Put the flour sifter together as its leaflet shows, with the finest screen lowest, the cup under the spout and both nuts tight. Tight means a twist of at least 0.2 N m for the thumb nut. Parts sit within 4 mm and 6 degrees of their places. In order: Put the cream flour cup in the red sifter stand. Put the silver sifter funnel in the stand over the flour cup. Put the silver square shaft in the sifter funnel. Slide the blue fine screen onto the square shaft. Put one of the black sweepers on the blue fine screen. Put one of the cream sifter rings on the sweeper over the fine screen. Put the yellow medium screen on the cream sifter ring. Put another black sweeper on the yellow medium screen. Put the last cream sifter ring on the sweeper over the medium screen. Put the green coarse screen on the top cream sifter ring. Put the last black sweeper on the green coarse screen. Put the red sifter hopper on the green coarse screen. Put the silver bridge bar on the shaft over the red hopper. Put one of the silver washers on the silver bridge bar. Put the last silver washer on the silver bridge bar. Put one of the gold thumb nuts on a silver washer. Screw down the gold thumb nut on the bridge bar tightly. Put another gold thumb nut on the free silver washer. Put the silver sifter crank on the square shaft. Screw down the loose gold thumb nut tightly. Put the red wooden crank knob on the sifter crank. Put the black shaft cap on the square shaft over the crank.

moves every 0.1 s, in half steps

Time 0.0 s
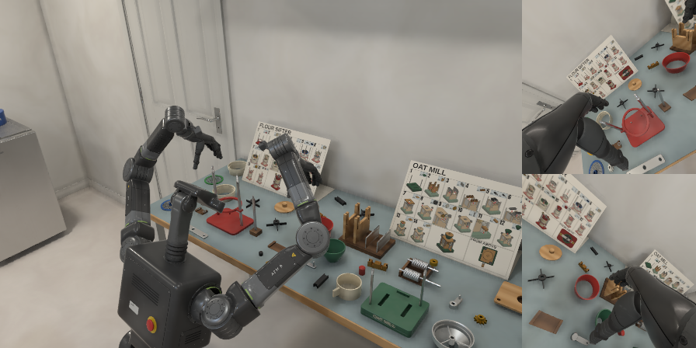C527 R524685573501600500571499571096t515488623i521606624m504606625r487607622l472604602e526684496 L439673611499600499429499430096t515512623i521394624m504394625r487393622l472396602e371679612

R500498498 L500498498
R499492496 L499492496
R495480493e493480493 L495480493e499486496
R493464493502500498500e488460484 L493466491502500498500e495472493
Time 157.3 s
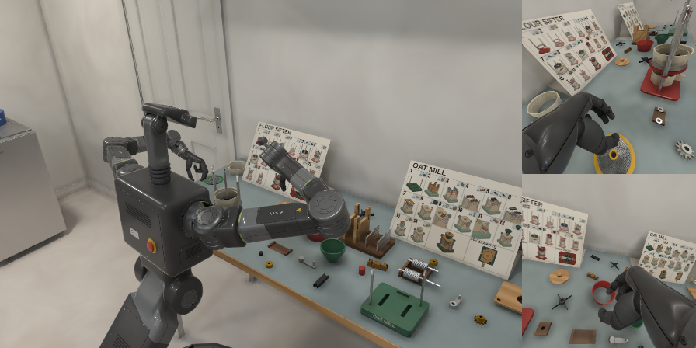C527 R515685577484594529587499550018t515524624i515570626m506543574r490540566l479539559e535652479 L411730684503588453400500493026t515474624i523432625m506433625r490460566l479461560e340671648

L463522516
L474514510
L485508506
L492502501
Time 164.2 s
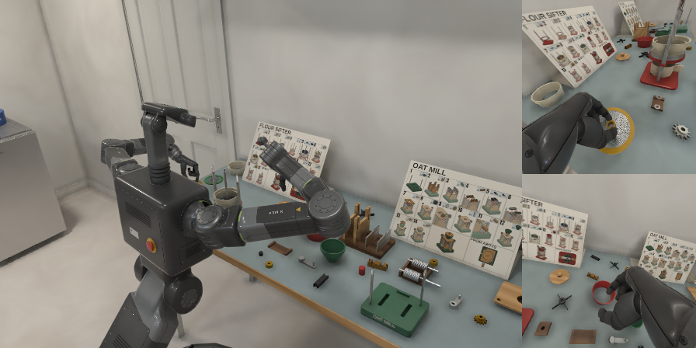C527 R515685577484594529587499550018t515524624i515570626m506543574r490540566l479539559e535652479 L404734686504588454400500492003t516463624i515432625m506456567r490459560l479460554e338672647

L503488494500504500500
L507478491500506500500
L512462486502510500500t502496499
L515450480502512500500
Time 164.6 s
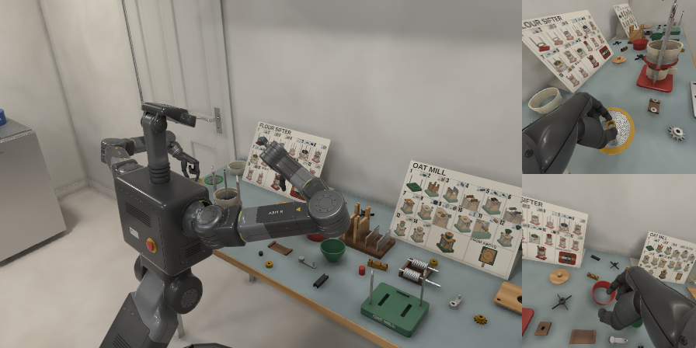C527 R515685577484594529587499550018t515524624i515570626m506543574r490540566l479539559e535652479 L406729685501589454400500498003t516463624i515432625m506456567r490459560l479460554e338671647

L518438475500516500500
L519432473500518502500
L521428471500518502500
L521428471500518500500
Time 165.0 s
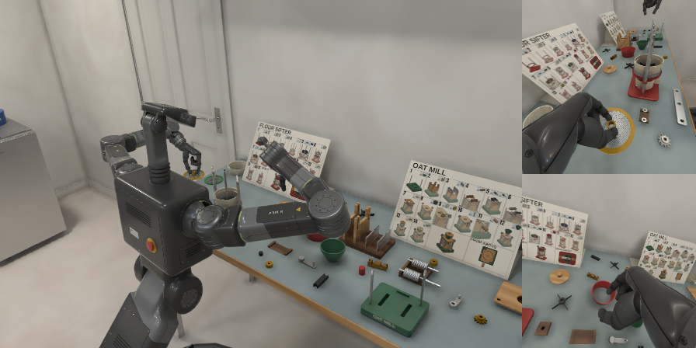C527 R515685577484594529587499550018t515524624i515570626m506543574r490540566l479539559e535652479 L410715679495589454401500510003t517463624i515432625m506456567r490459560l479460554e339669648

L521428471498520500500e517478509
L523428471500520500500
L523428471500520502500
L521430471500518502500
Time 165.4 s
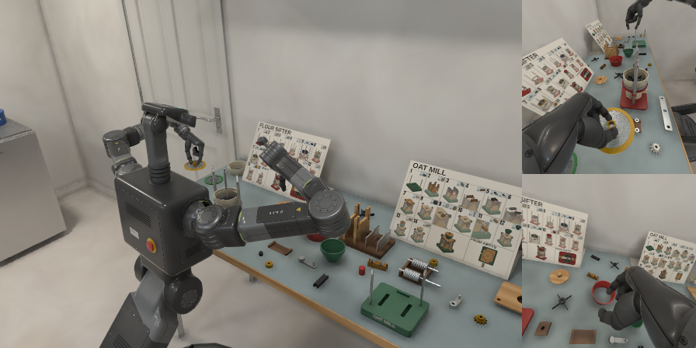C527 R515685577484594529587499550018t515524624i515570626m506543574r490540566l479539559e535652479 L414701674488589455403499524003t517463624i515432625m506456567r490459560l479460554e343665650

L521430471498518500500
L523430469498518500500
L526436466500520500500
L529446458500520500500e527474506
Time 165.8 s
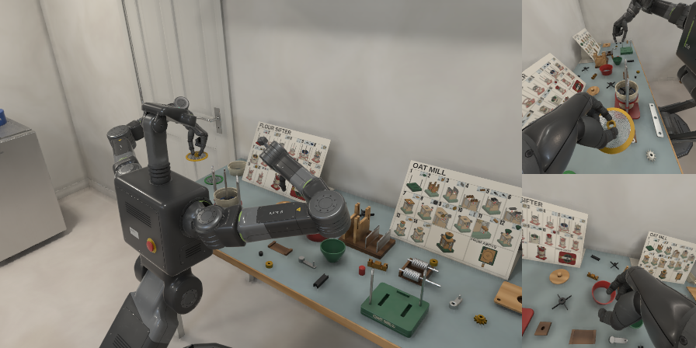C527 R515685577484594529587499550018t515524624i515570626m506543574r490540566l479539559e535652479 L418688668482589457407500537003t517463624i515432625m506456567r490459560l479460554e348661652

Re502506500 L533462446500522500500
L538474439500522500500
L541484436500522500500e527488506
L543482434500522500500
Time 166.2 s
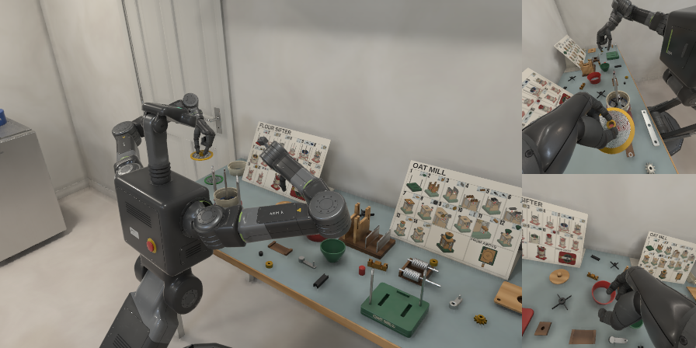C527 R515685577484594529587499550018t515524624i515570626m506543574r490540566l479539559e536652479 L426682656476589461414499552003t517463624i515432625m506456567r490459560l479460554e354658653

L541486434500522500500
L541486434498522500500
L541484434498522498500
L543484434500520498500e542484505
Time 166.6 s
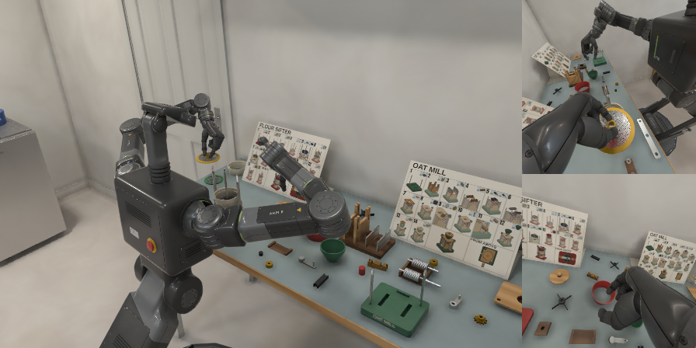C527 R515685577484594529587499550018t515524624i515570626m506543574r490540566l479539559e535652479 L435680643470589465424500565003t517463624i515432625m506456567r490459560l479460554e362656655

L545490436500514500500
L548496439500508500500
L549504445e538492502
L547504449
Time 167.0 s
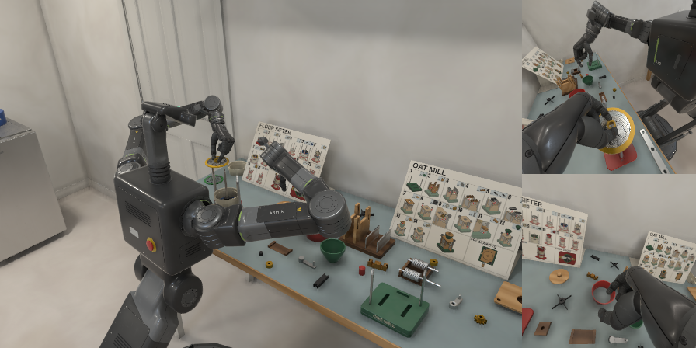C527 R515685577484594529587499550018t515524624i515570626m506543574r490540566l479539559e535652479 L446680631468589467427499569003t517463624i515432625m506456567r490459560l479460554e370653656

L539506458
L530508466
L518508478
L510506485
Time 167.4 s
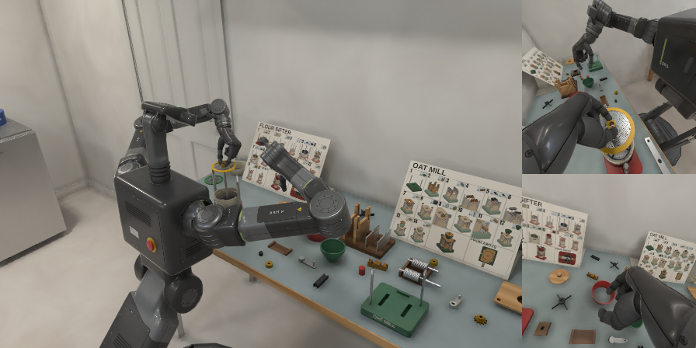C527 R515685577484594529587500550018t515524624i515570626m506543574r490540566l479539559e535652479 L452682625468589467427499569003t517463624i515432625m506456567r490459560l479460554e376653656

hold
L501500496
hold
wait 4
L494498499
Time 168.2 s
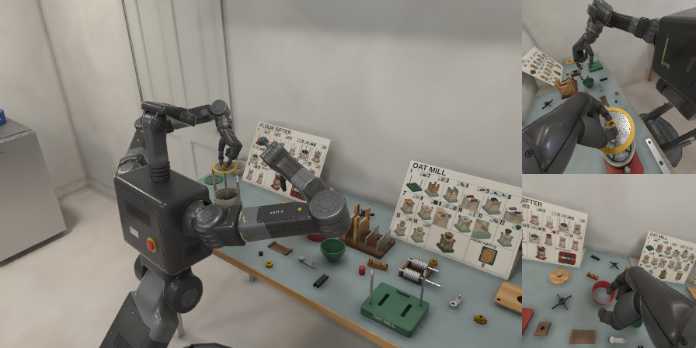C527 R515685577484594529587499550018t515524624i515570626m506543574r490540566l479539559e535652479 L452682625468589467427500569003t517463624i515432625m506456567r490459560l479460554e377653656

hold
hold
hold
L498500500500500498500
L498502500498500498500
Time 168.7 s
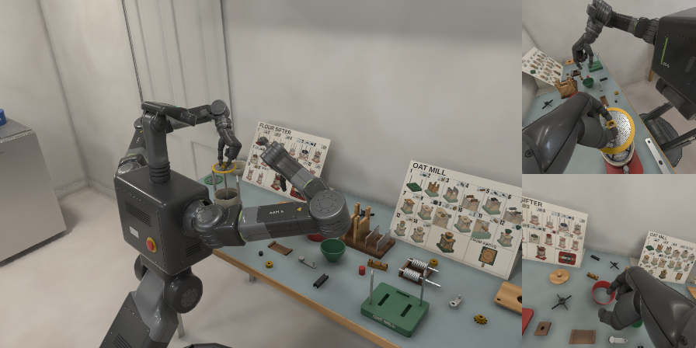C527 R515685577484594529587499550018t515524624i515570626m506543574r490540566l479539559e535652479 L452682625469589467427500569003t517463624i515432625m506456567r490459560l479460554e376653656

L498504502498500498500
L498506502498500498500t499496499i500505499
L498510500
L498512498
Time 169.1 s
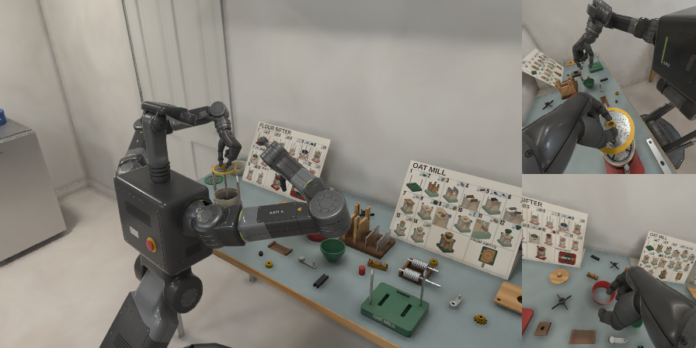C527 R515685577484594529587499550018t515524624i515570626m506543574r490540566l479539559e535652479 L452684625470589466427502568003t516463624i515433625m506456567r490459560l479460554e375655656

L500512498
L500512500
L498512500
L498512500
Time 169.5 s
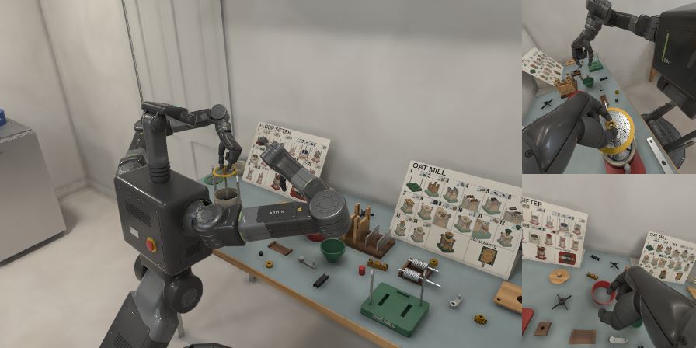C527 R515685577484594529587500550018t515524624i515570626m506543574r490540566l479539559e535652479 L452687625470589466427502569003t516463624i515433625m506456567r490459560l479460554e375656656

L498510498
L498510498
L498508498
L498508498
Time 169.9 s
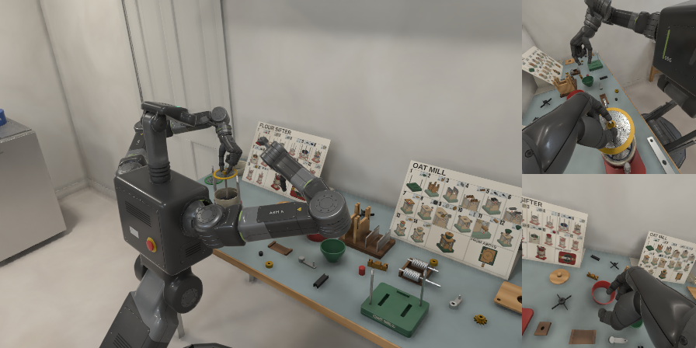C527 R515685577484594529587499550018t515524624i515570626m506543574r490540566l479539559e535652479 L452690625470589466427502568003t516463624i515433625m506456567r490459560l479460554e375657657

L498508500
L498510500
L496516497
L496524497
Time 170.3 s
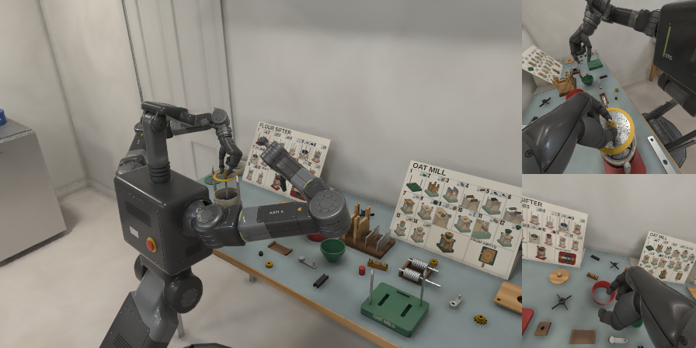C527 R515685577484594529587499550018t515524624i515570626m506543574r490540566l479539559e535652479 L452692625470589466427502568003t516463624i515433625m506456567r490459560l479460554e375658657

L496532497
L498536498e496508501
L498538498
L496536497
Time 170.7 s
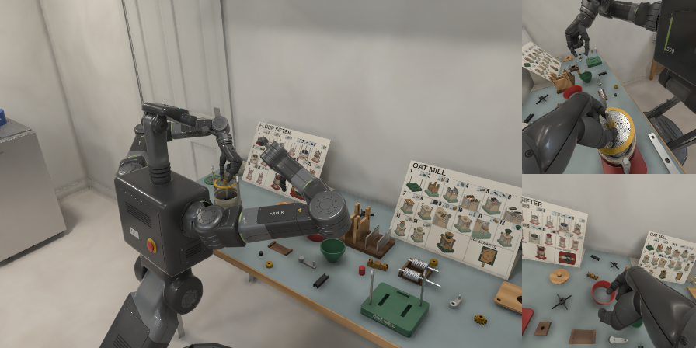C527 R515685577484594529587500550018t515524624i515570626m506543574r490540566l479539559e536653479 L452700625470589466427502569003t516463624i515433625m506456567r490459560l479460554e374661657

L498534498
L496534497
L498528498
L498522498
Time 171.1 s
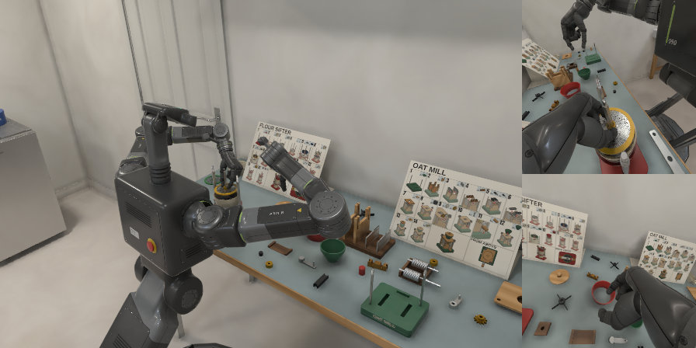C527 R515685577484594529587499550018t515524624i515570626m506543574r490540566l479539559e536652479 L451707625470589466427502569003t516463624i515433625m506456567r490459560l479460554e374664657

L498516498
L498510498
hold
hold
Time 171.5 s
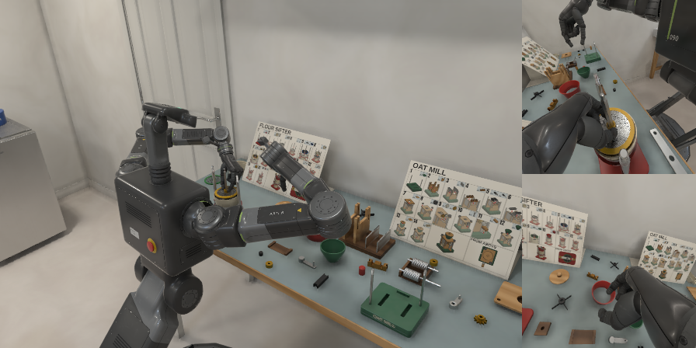C527 R515685577484594529587499550018t515524624i515570626m506543574r490540566l479539559e536652479 L452710624470589466427502568003t516463624i515433625m506456567r490459560l479460554e374665657

Lt502496499i501504499
hold
hold
hold
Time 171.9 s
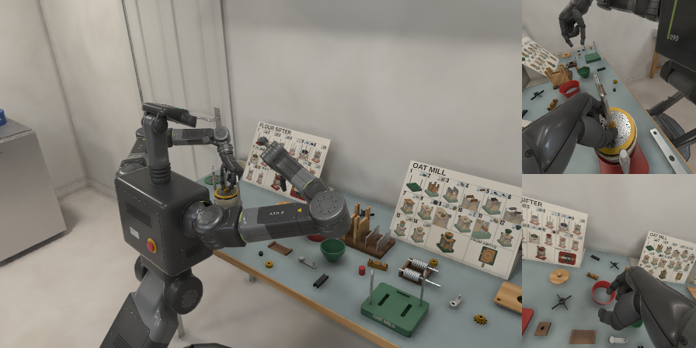C527 R515685577484594529587499550018t515524624i515570626m506543574r490540566l479539559e536652479 L452710624470589466427502568004t517463624i515433625m506456567r490459560l479460554e374665657

L498502498
L498504498
L498506498
L498508498502500502500
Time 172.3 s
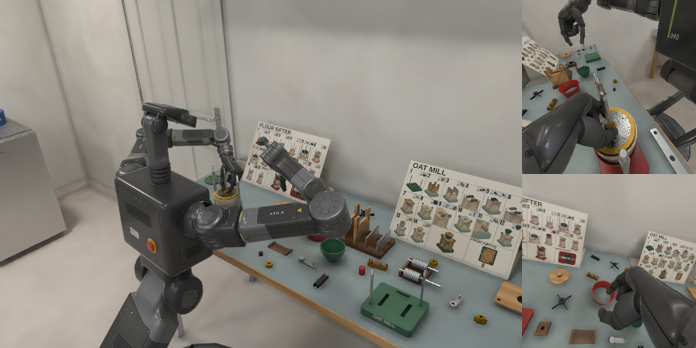C527 R515685577484594529587499550018t515524624i515570626m506543574r490540566l479539559e536652479 L452711624470589466427502568004t517463624i515433625m506456567r490459560l479460554e374666658

L498510498
L498508498
L498504498
L498502498
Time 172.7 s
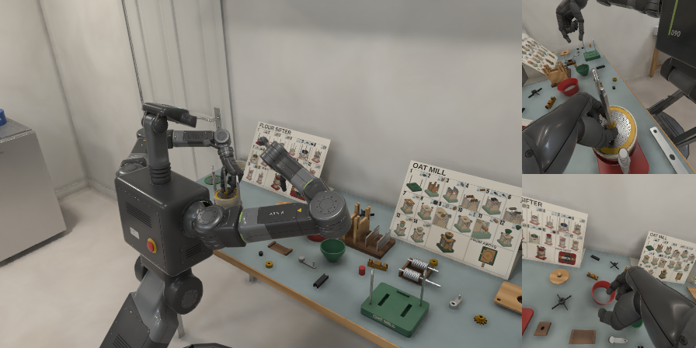C527 R515685577484594529587499550018t515524624i515570626m506543574r490540566l479539559e536652479 L452713624469589466427501568003t517463624i515433625m506456567r490459560l479460554e374666658

L498502498
hold
hold
hold
Lt500498500i500502500
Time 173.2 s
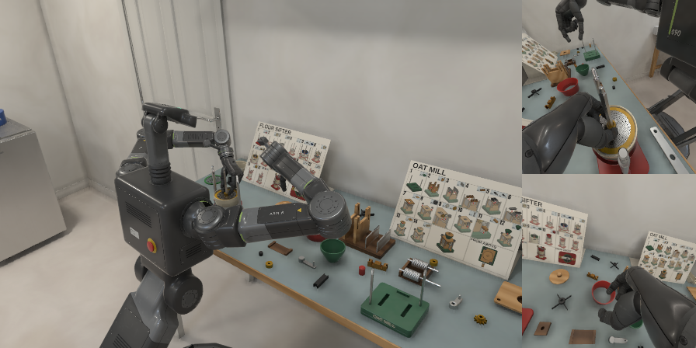C527 R515685577484594529587499550018t515524624i515570626m506543574r490540566l479539559e536652479 L452714624469589466427501568003t517463624i515433625m506456567r490459560l479460554e374667658

Lt500499500i500501500
Lt500501500i500499500
Lt500502500i500498500
Lt500503500i500497500
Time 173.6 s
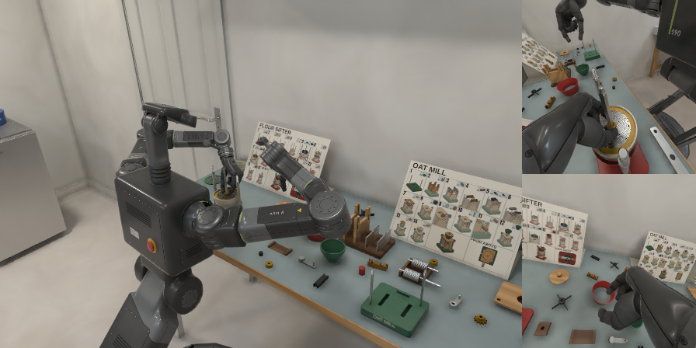C527 R515685577484594529587499550018t515524624i515570626m506543574r490540566l479539559e536652479 L452714624469589466427501569006t517465625i515431625m506456567r490459560l479460554e374667658

Lt500503500i500497500
Lt500513500i500492500m500500503r500500502l500500502
Lt499513500i500494500m500500505r500501504l500501503
Li500497500m500500506r500501505l501502503
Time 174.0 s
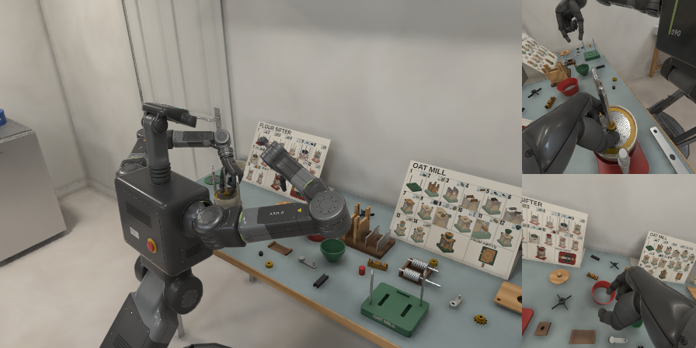C527 R515685577484594529587499550018t515524624i515570626m506543574r490540566l479539559e536652479 L452714624469589466427501569019t516475625i515424625m506456569r490459562l478460556e374667658

Li500501500r500501503l501501503
Lt499502500i500503500m500500503r500500502l500500502
hold
Ll500500501
Lr500500501
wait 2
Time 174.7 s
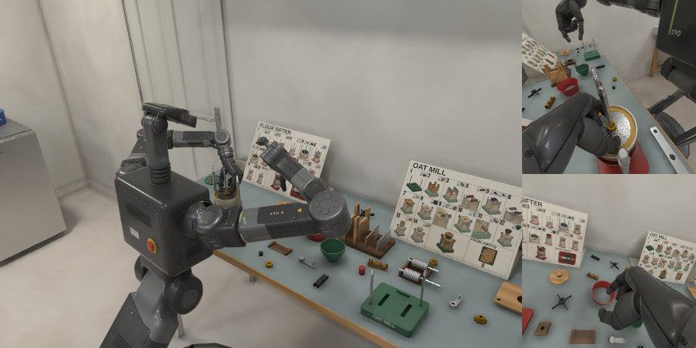C527 R515685577484594529587499550018t515524624i515570626m506543574r490540566l479539559e536652479 L452714624469589466427501568023t515480625i515427625m506457574r490460566l479461559e374667658

L500492500
L502482502
L505472507
L509468509
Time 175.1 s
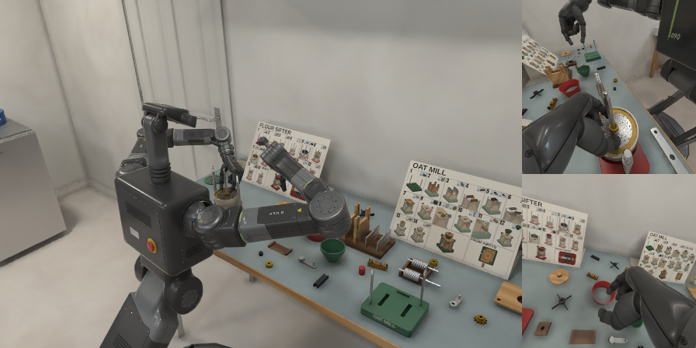C527 R515685577484594529587499550018t515524624i515570626m506543574r490540566l479539559e536652479 L452710625469589466427501568023t515480625i515427625m506457574r490460566l479461559e375666658

L517472519
L526478526
L529484533e535490497
L529488533
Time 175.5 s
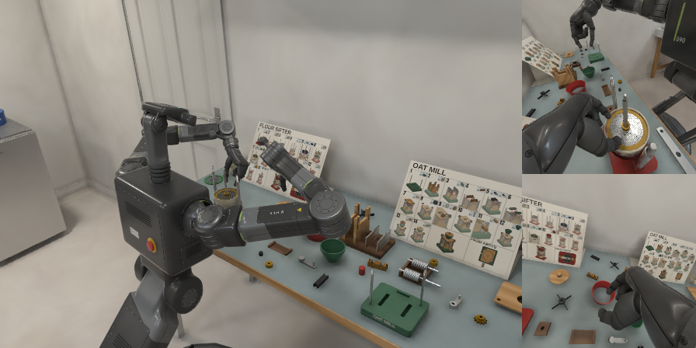C527 R515685577484594529587499550018t515524624i515570626m506543574r490540566l479539559e535652479 L458706631469589466427501568023t515480625i515427625m506457574r490460566l479461559e380664657

L524490530
L519494523
L514492516
L509494509
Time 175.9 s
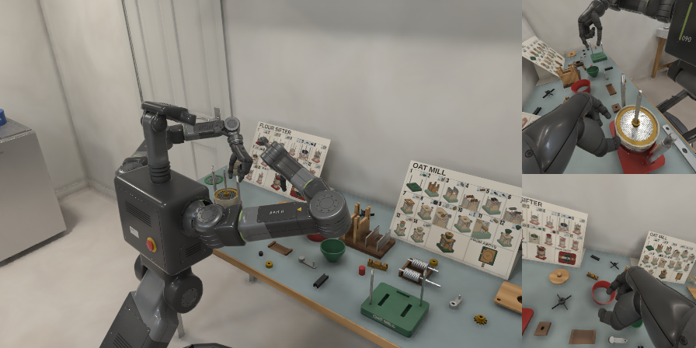C527 R515685577484594529587500550018t515524624i515570626m506543574r490540566l479539559e535652479 L462705636469589466427501568023t515480625i515427625m506457574r490460566l479461559e386664657

L503496505
hold
hold
B501500500
B509501500
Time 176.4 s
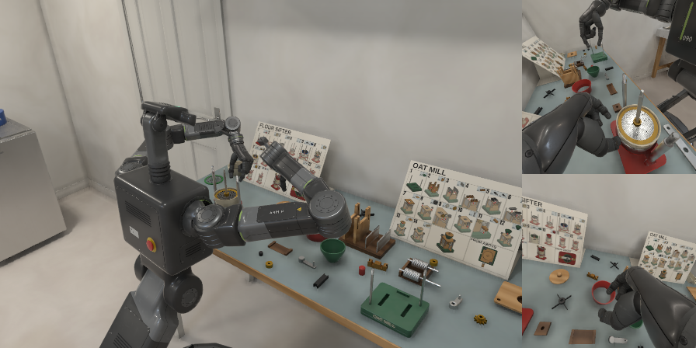C527 R515685577484594529587499550018t515524624i515570626m506543574r490540566l479539559e536652479 L462705637469589466427501569023t515480625i515427625m506457574r490460566l479461559e386664657

B522503500
B535505500
B542507500
B543507500
